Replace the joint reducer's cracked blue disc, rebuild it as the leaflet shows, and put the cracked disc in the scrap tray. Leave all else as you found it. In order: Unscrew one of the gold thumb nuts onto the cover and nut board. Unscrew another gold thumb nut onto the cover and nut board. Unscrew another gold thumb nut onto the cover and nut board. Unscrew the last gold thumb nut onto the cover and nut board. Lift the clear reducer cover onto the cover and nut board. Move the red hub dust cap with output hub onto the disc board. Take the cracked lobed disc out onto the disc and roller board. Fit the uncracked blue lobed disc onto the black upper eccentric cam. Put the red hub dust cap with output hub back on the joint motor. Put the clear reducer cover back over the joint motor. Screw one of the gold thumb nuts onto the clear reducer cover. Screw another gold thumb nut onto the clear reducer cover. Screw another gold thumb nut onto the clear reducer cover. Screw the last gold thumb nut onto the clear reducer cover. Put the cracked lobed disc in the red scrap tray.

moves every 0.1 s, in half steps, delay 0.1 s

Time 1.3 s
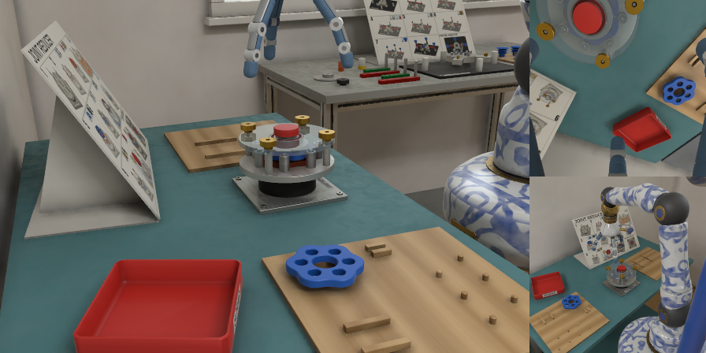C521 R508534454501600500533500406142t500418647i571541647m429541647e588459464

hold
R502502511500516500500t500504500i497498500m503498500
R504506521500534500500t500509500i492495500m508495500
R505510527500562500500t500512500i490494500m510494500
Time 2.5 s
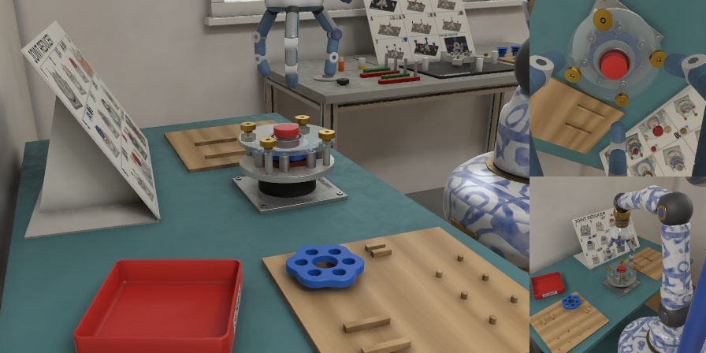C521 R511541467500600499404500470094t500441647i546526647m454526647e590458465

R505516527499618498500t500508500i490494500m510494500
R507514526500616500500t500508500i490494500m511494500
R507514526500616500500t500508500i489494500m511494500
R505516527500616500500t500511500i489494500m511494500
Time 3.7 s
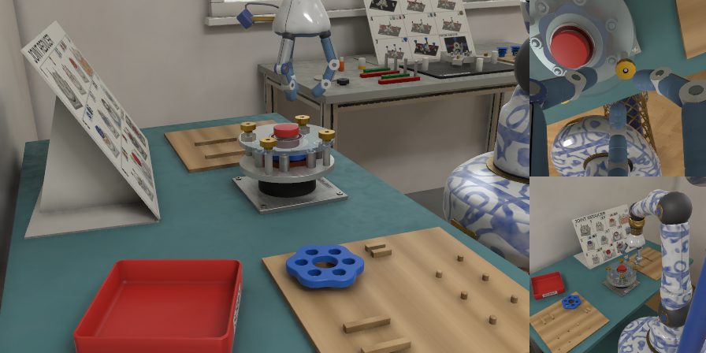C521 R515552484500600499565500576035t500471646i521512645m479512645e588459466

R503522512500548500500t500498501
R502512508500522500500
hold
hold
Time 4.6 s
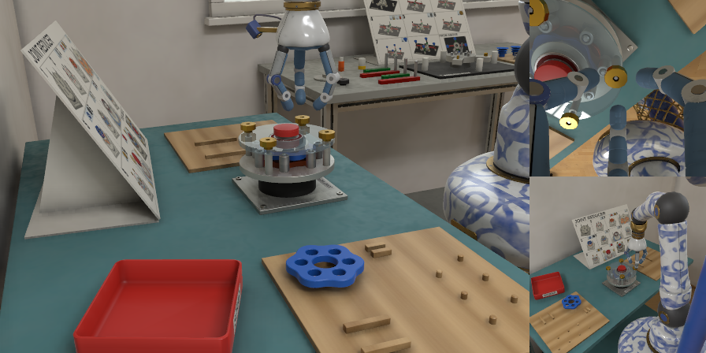C521 R516558486501600500585500553039t500472646i524514646m476514646e586460466

R501524497
R502522499
R500520500
R500510500
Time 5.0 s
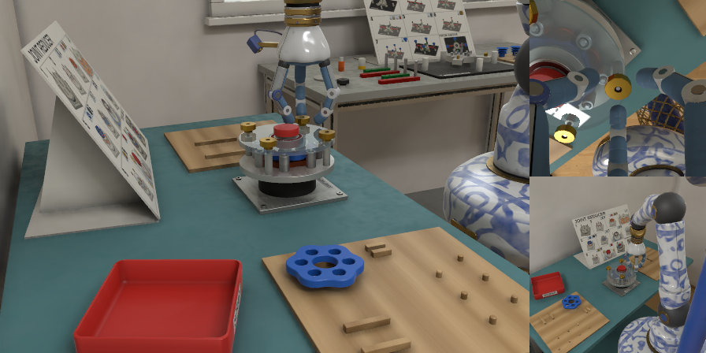C521 R516563485501600500585500553039t500472646i524514646m476514646e584460465

hold
R500502500
hold
Rt500502500i498499500m501499500
Rt500504500i496498500m503498500
hold
Rt500504500i496498500
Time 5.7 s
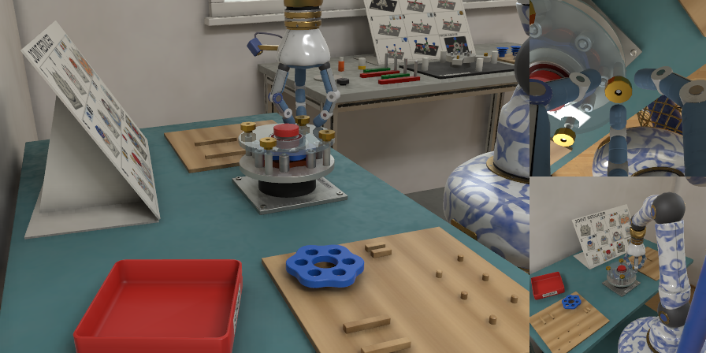C521 R516564485501600500585500553035t500475646i522513646m478513646e583460465

Rt500504500i496498500m503498500
Rt500504500i496498500
Rt500504500i496497500
Rt500504501i501500500m503498501
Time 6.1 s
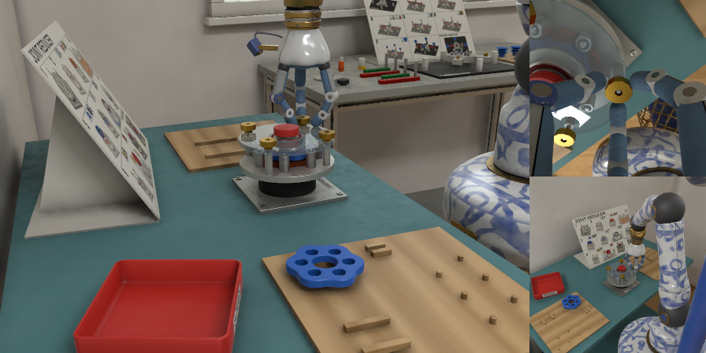C521 R516564485500600500585500553027t500479646i518511647m481511646e583460465

Rt500504501i501500500
Rt500499500m503498500
Rm504497500
Rm504497500
Rm504498500
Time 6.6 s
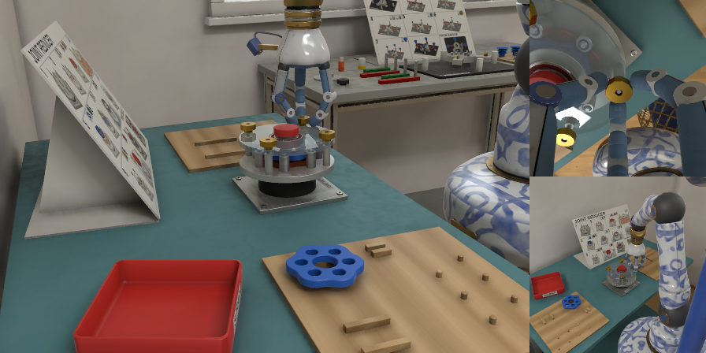C521 R516564485500600500585500553024t500480647i519511647m484509646e583460465

Rt500506498i493496497m505497497
Rt500511495i486492493m511494493
Rt500515494i481490490m516491490
R499500503500494500500t500513494
R501500502500456500500i483490491
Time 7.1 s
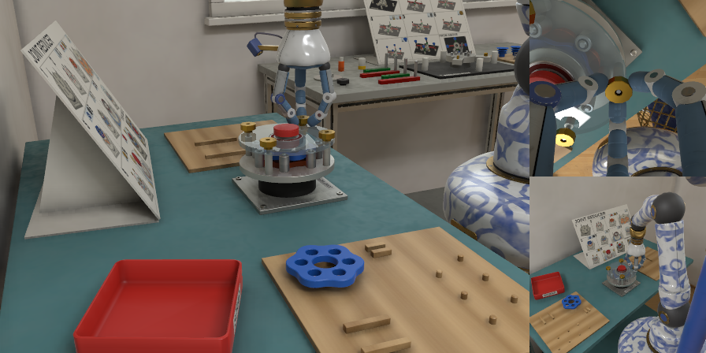C521 R516564485500600500585500553020t500482646i517510646m486508645e583461465

R500500500501414502500
R500500500503388501500i485489491m517492490
R500500500502382499500m517493491
R500500500500382500500
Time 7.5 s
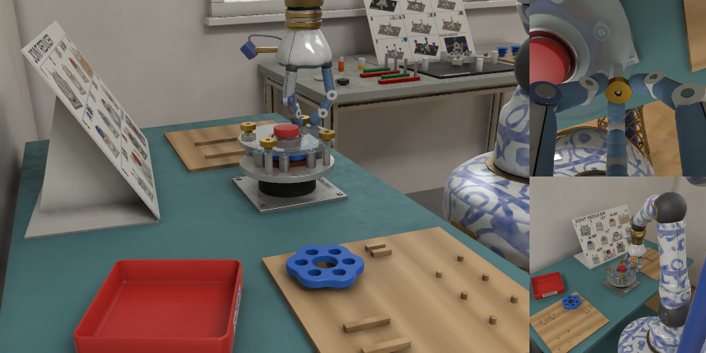C521 R516564485500600500545500589020t500482646i516511646m485507645e584460466

R500500500500380500500
R499500498502378499500
R499500498502378499500
R499500498500380500500
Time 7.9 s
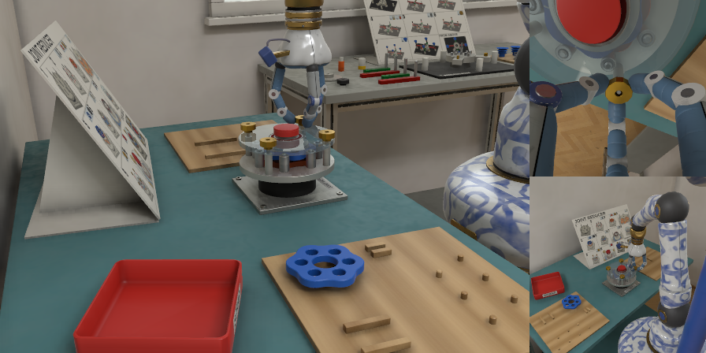C521 R516564485500600501458500591020t500482646i516511646m485507646e584460468

R501500497500380500500
R501500497502380499500
R501500497502378499500i486487492m518493491
R501500497500378500500
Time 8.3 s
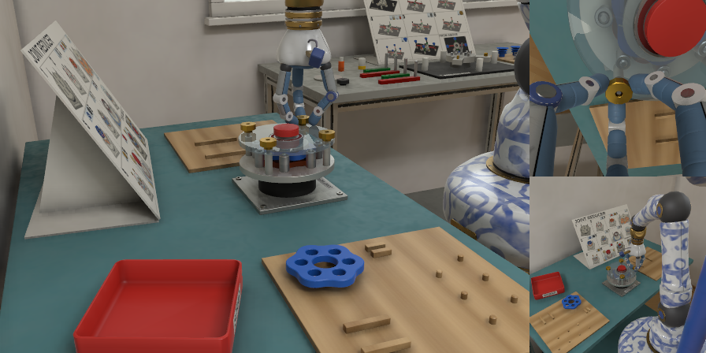C521 R516564486500600501403499525020t500483645i515511646m485508646e584460469

R501500497500380500500
R502500496502380499500m519493490
R502500496502380499500
R502500496502380499500
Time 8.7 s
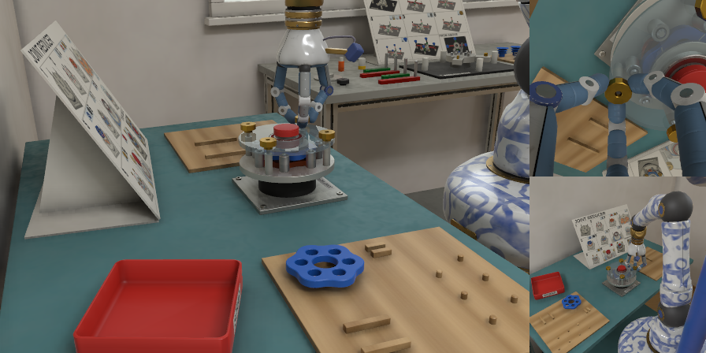C521 R515564486499600500420500439020t500482646i515510646m485508646e585460471

R503500498502380499500
R503500498501380497500
R503500498501380497500
R503500498500380500500
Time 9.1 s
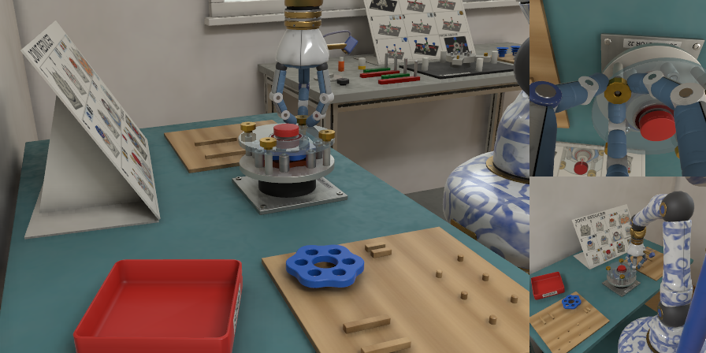C521 R515564485500600500498500400020t500482646i515510646m485508646e585460472

R504500500500382500500
R503500501502384499500
R503500501502394499500
R503500501500434500500
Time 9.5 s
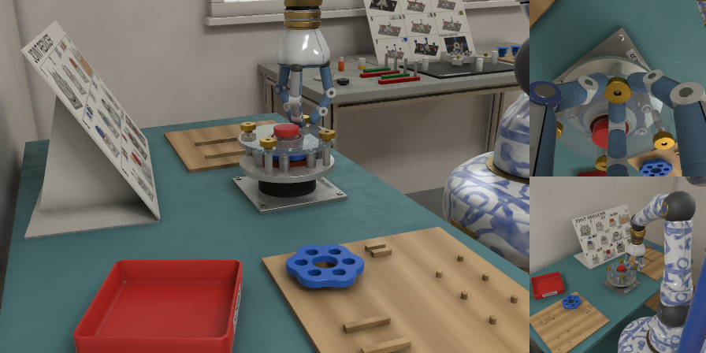C521 R515564485500600500576500434020t500481646i516509646m486508646e585460474

R503500501500478500500
hold
R501500502500500500500
Rt499513494i485491491
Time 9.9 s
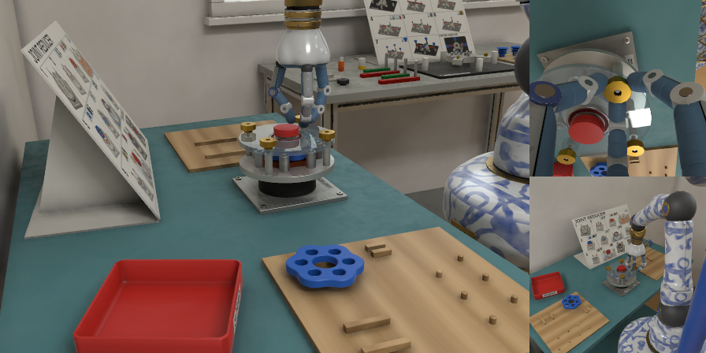C521 R515564485500600500592500460020t500481646i516509646m486508646e585460474

hold
Rt499510496i489493494m513495493
R503500501500502500500t500503499i496497498m505498498
R503500501500504500500t500499500i501500500m499500500
R501500502500506500500t500499500m499501500
R501502502500514500500t500499500i501501500m499501500
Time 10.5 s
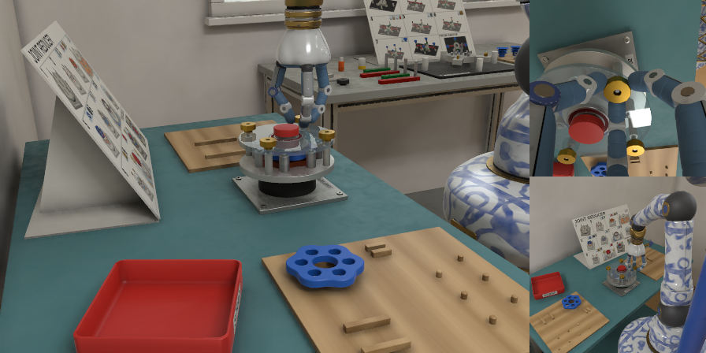C521 R515564485500600500591500459023t500480646i518510646m484508646e585460474

R501502502500548500500t500498500i502501500m499502500
R501500502500586500500t500496500i503502500m497502500
R500500500497608499500t500496499
R500500500497616499500t500498499m497501499
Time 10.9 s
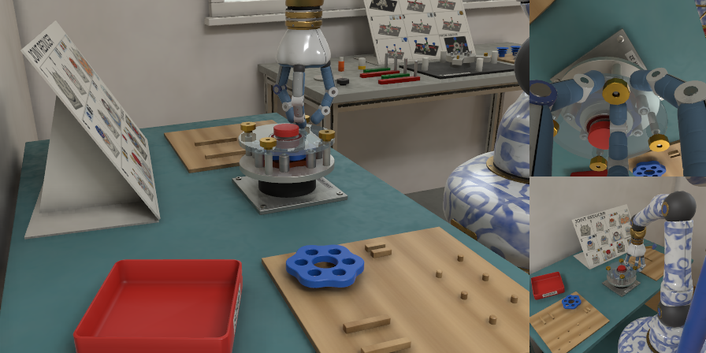C521 R516564485500600500565500424028t500477646i520511646m482510646e585460473

R500500500500620500500t500501500m499500500
R499500498500622500500
R499502498500622500500
R500500500498620501500i500502500
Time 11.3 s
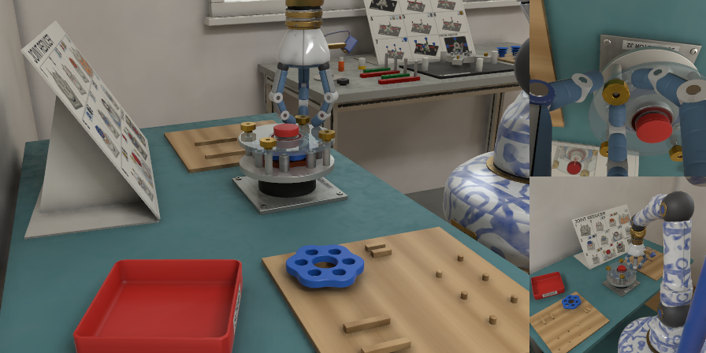C521 R516564485500600500481500402030t500477646i521511646m481511646e585460472

R500500500498620501500
R500500500500622500500
R500500500499620498500
R500500500498620501500
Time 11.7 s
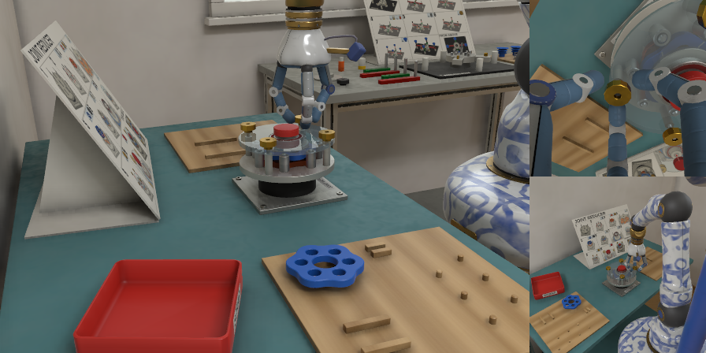C521 R516564485500600501411500454030t500477646i521512646m481511646e585460470

R500500500498618501500i500500501
R500500500498620501500
R500502500500622500500
R500502500500620500500
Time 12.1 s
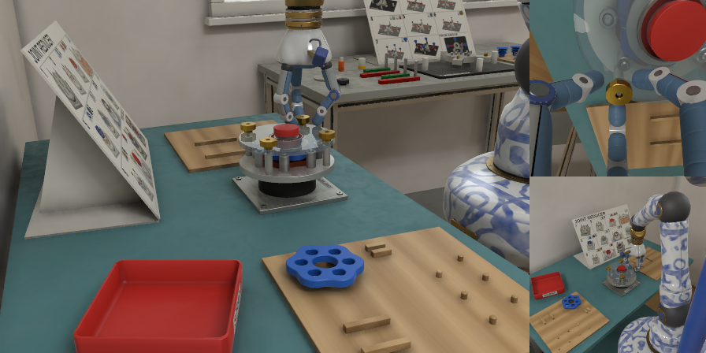C521 R516564485500600500408500540030t500477646i521512647m481511646e584460469

R498502501500622500500
R498502501498622501500i501501500
R500502500498620501500
R500502500500620500500
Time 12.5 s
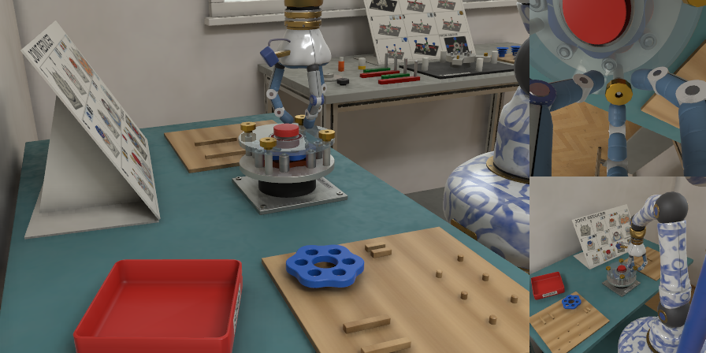C521 R515564485500600500475500597030t500477646i521511646m481511646e584460467

R500502500499620498500
R500502500498620501500
R500500500500614500500t500499500
R500500500500602500500e500500500
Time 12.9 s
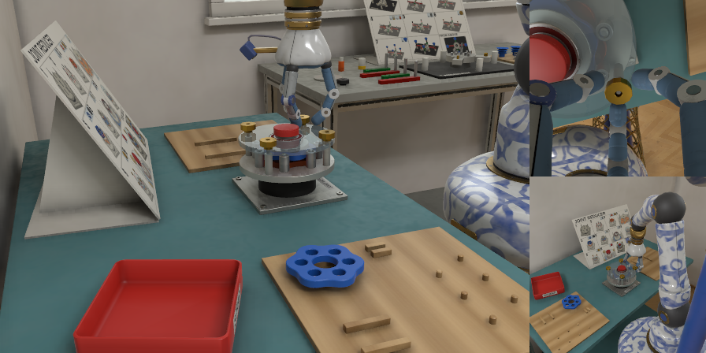C521 R516564485500600500559500581030t500477646i521511646m481513646e583460466

R499502498500562500500
Rm500498500
hold
Rm499499500
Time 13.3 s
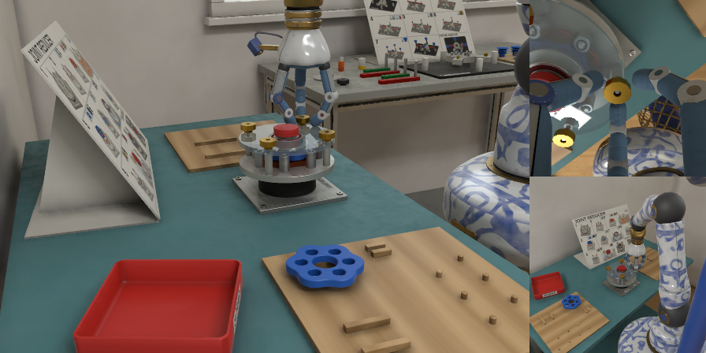C521 R516564485500600500585500553030t500477646i521512646m482510646e583460465

Rt500501501i498499500m500499501
Rt500503501i496498500m503499501
Rt500504501
Rt500505500i496498500m504498500
Rt500506500i496498500m504498500
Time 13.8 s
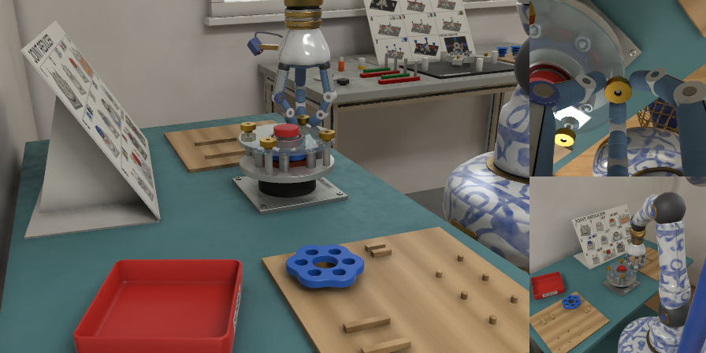C521 R516564485500600500585500553024t500479647i519510647m484509647e583460465

Rt500501500i499500500m501499500
Rt500505498i493497497m506496497
Rt500509495i488493493m512493493
R500502500500492500500t500513493i485491491m515491491
R500502500500454500500t500512494
R500502500502414499500t500511495i486492493
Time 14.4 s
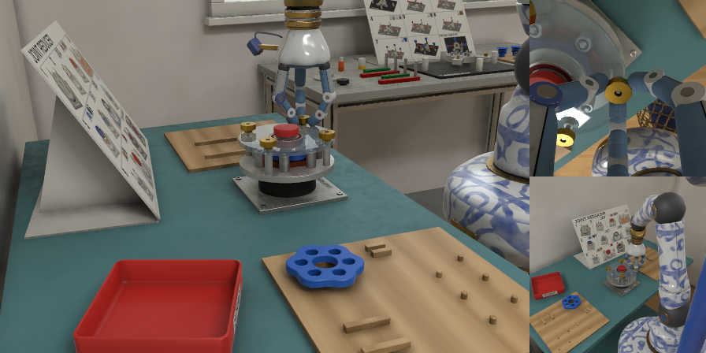C521 R516564485500600500584500555020t500482646i517509646m486508646e583460466

R500500500502390499500m514493493
R500500500500382500500
R500500500500380500500
R500500500502380499500
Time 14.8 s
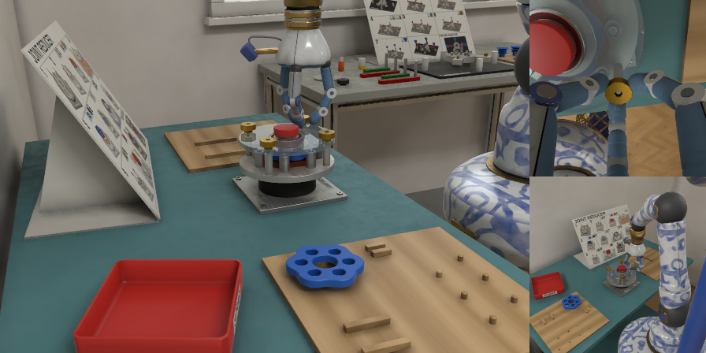C521 R516564485500600500524500597020t500482646i516510646m485508646e583460467

R500500500502378499500i487490493m515493492
R500500500500378500500
R499500498500378500500
R499500498500380500500
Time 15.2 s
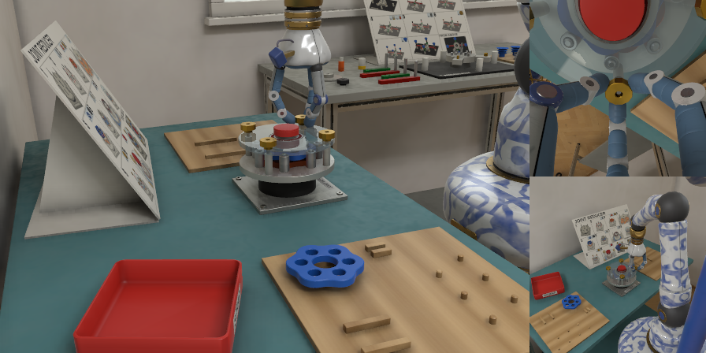C521 R516564485500600500439500580020t500482646i516510646m485509646e584460468

R499500498500380500500
R499500498500380500500
R499500498502380499500
R501500497502380499500
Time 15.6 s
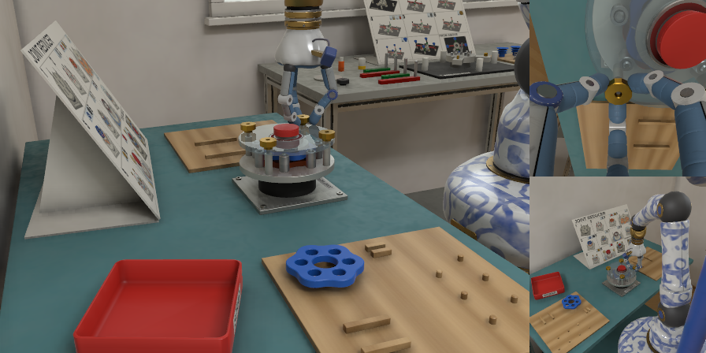C521 R515564486500600500400500502020t500482646i516510646m485508646e584460470

R501500497500378500500
R502500499500378500500
R502500499500378500500i489490493m517494491
R502500499502380499500
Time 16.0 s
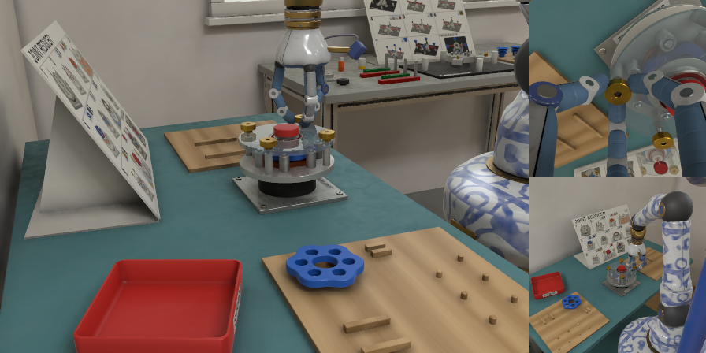C521 R515564486500600500436500423020t500482646i515510646m485508646e585460471

R502500499502382499500
R502500499500378500500
R502500499500380500500
R501500502502380499500
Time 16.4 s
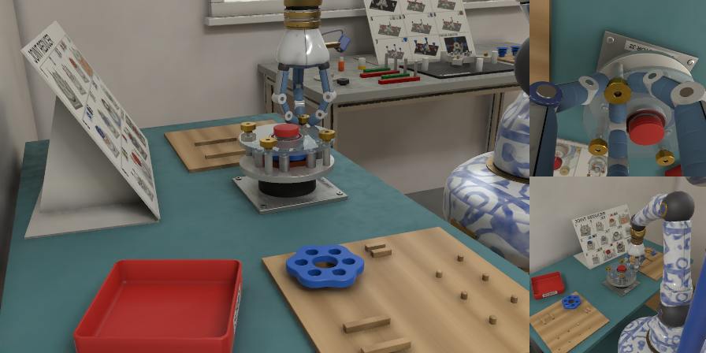C521 R515564485500600500520500402020t500482646i516509646m485509646e585460473

R501500502502384499500
R501500502500394500500
R501500502500434500500
hold
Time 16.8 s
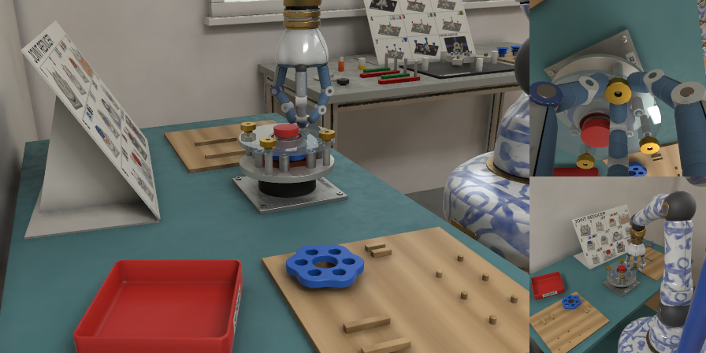C521 R515564485500600500586500450020t500482646i517509646m486509646e585460474

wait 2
Rt500505498i493495497m508496497
Rt500501500i499500500m501500500
R501500502500504500500t500499500i501500500m499500500
R501500502500514500500t500498500i502501500m499501500
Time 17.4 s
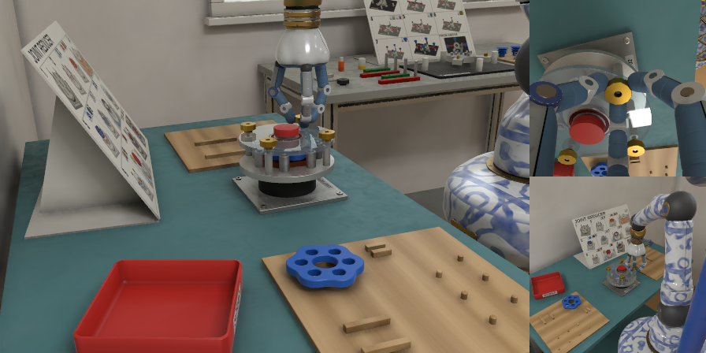C521 R515564485500600500591500459022t500481647i517510646m484509647e585460474

R501502502500548500500t500498499m499501499
R500502500500586500500t500498500i503501500m499501500
R500500500498608501500t500496500m497501500
R500500500498618501500t500497500m497501500
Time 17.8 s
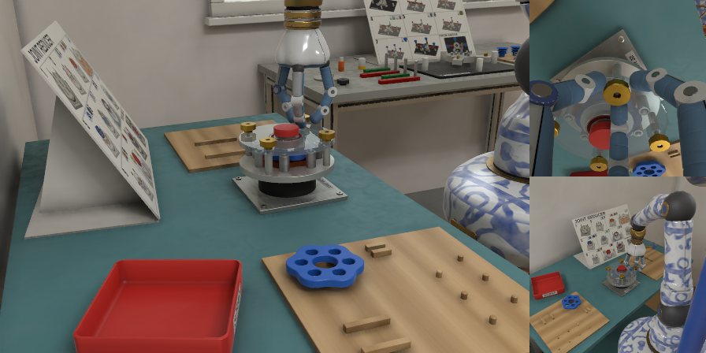C521 R515564485500600500564500424027t500478646i519511646m483511646e585460474

R500500500500620500500
R499500498500620500500
R499500498500620500500i499502500
R500500500498620501500i499502500
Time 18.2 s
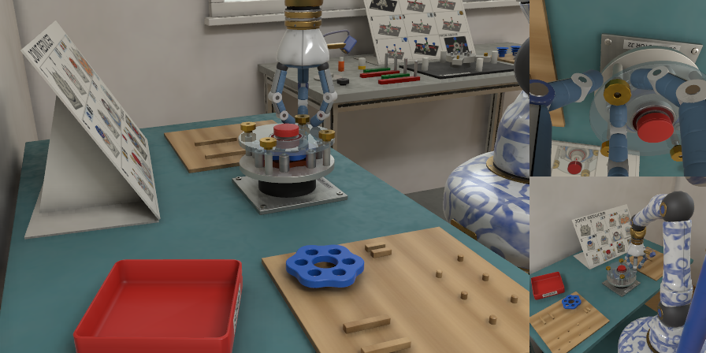C521 R515564485500600500481500402031t500476646i521510646m480512646e585460472

R500500500498618501500m501500500
R500500500497620499500i500501500m499500500
R500500500499620498500i501500500
R500500500500622500500
